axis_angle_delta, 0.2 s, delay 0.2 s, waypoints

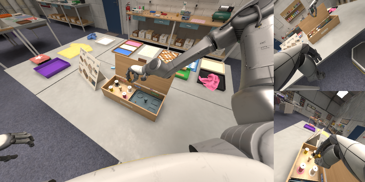R 592 -63 283, 14 29 -95, 80 54 28, 12, tips 16 36 134, 26 65 135, 7 64 135, -11 47 60. L 287 485 232, 0 0 -100, -71 71 0, 42, tips 14 -21 134, 25 -80 135, 7 -80 135, -11 -81 131. Base. Head -12 50. Camera 129 -14 724, 62 -13 -77, -20 -98 0

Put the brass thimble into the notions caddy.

right position: -2.7 -1.4 -5.4; rotation: -0.82 0.40 -0.40 11.3; gripper: 0.0; thumb: 0.0 0.6 -0.2; index: -0.1 -0.4 -0.1; middle: 0.0 -0.2 -0.1; ring: 0.0 0.0 0.0
left position: 0.0 -0.1 0.1; gripper: 4.3; thumb: 0.0 0.0 0.0; index: 0.1 0.0 0.0; middle: 0.0 0.0 0.0; ring: 0.0 0.0 0.0
base: 0.0 0.0 0.1
